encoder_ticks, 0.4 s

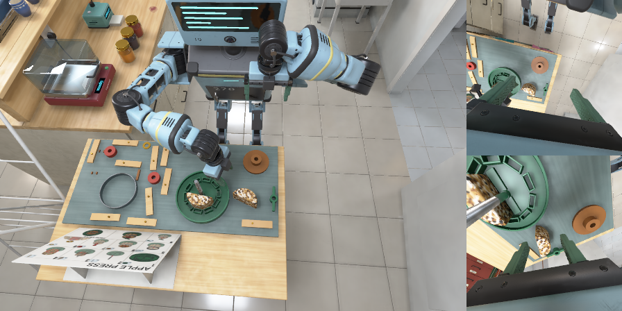R joints 131 20 -95 90 105 -75 -2, 524 -7 158, 7 24 -97, -95 31 1, 62. L joints 151 29 -71 101 131 -116 87, 344 123 396, 0 0 -100, 0 100 0, 110. Torso joints 409. Base. Camera 893 87 1051, -45 -7 -89, -8 100 -4
3543,2272,966,3075,3242,1191,2026,62,3771,2381,1244,3194,3538,733,3035,110,409,0,0,2048

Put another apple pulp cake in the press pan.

3508,2181,942,2982,3205,1227,2073,62,3773,2380,1245,3193,3539,732,3035,110,408,0,0,2048
